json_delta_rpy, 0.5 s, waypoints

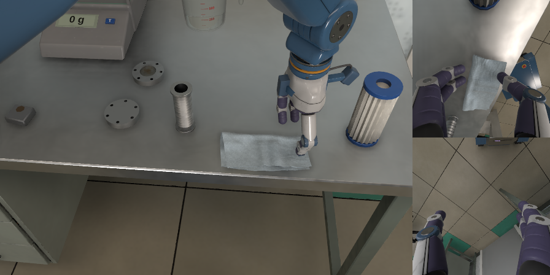R 660 -225 91, -1 0 -100, 0 100 0, 126, tips 0 -75 146, 12 74 147, -12 74 147. L 638 228 42, 1 1 -100, -51 -86 -1, 56, tips 0 38 145, 12 -36 146, -12 -36 146. Camera 252 -32 565, 38 52 -77, 78 -63 -4

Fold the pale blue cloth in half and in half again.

{"right": {"position": {"x": -1.6, "y": -0.8, "z": 0.3}, "rotation": {"roll": 0.1, "pitch": -0.1, "yaw": 0.0}}, "left": {"position": {"x": -0.6, "y": 0.0, "z": 23.9}, "rotation": {"roll": -0.2, "pitch": 0.1, "yaw": -0.1}, "grip": 0.28, "thumb": {"thumb_x": 0.0, "thumb_y": -4.7, "thumb_z": 0.5}, "index": {"index_x": 0.0, "index_y": 5.4, "index_z": 0.7}, "middle": {"middle_x": 0.0, "middle_y": 5.3, "middle_z": 0.7}}}
